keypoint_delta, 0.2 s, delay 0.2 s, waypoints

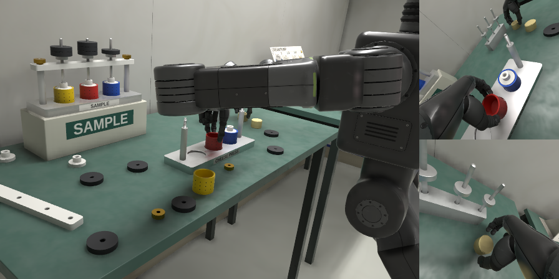R 177 388 1415, 0 100 0, -48 0 88, 59, tips 15 10 124, 24 83 126, 6 84 126, -10 40 66, -21 39 60. L 49 356 1017, 0 100 -1, 39 -1 -92, 47, tips 15 -13 125, 23 -74 125, 6 -76 125, -10 -43 56, -22 -42 51. Base. Camera 1272, 3 35 94, 100 -9 0

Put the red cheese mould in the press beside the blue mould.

R500500500502500496497500503t500499500i500500500m500500500r500500500l500500500 L500503500501499495497499504t500502500i500499500m500499500r500500500l501501500 B500500501
